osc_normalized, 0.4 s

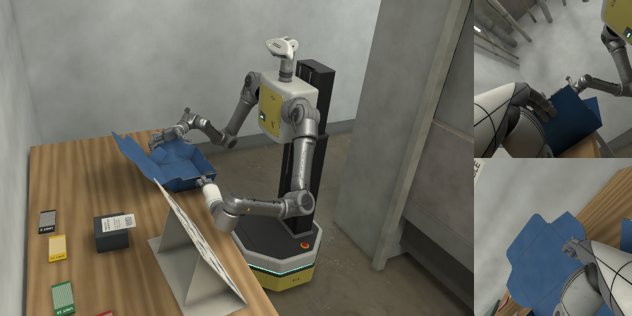R 615 -36 137, 24 97 -10, 96 -25 -15, 104, tips 6 -39 115, 25 143 112, 7 143 112, -12 143 108. L 562 304 68, 3 -79 -62, -2 62 -79, 70, tips 12 -8 134, 25 -94 136, 7 -94 135, -11 -94 132. Base. Camera 1030 1543 1009, -38 -78 -50, -91 41 5

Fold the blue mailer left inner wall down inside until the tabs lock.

[-0.006, 0.018, -0.034, 0.000, 0.000, 0.000, -1.00, 0.000, 0.000, 0.000, 0.000, 0.000, 0.000, 0.000, 0.000, 0.000, 0.000, 0.000, 0.000, 0.019, -0.014, 0.032, 0.000, 0.000, 0.000, -0.35, 0.000, 0.000, 0.000, 0.000, 0.000, 0.000, 0.000, 0.000, 0.000, 0.000, 0.000, 0.000, 0.000, 0.000, 0.000]
